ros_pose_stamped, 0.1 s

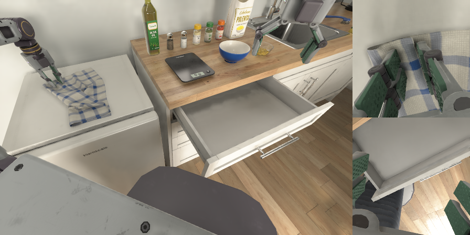R 567 -98 350, 0 0 -100, 0 -100 0, 112. L 470 793 111, 0 1 -100, 96 -26 0, 27. Camera 99 29 553, 61 22 -76, 34 -94 0
right_pose: {position: {x: 0.5675, y: -0.0982, z: 0.3496}, orientation: {x: 1.000, y: 0.000, z: -0.001, w: 0.001}}
right_gripper: {position: 0.1119}
left_pose: {position: {x: 0.4700, y: 0.7931, z: 0.1108}, orientation: {x: -0.794, y: -0.607, z: -0.004, w: 0.001}}
left_gripper: {position: 0.0272}

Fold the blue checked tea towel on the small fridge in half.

right_pose: {position: {x: 0.5672, y: -0.0980, z: 0.3498}, orientation: {x: 1.000, y: 0.000, z: 0.000, w: 0.001}}
left_pose: {position: {x: 0.4704, y: 0.7929, z: 0.1104}, orientation: {x: -0.794, y: -0.607, z: -0.003, w: 0.001}}
left_gripper: {position: 0.0172}
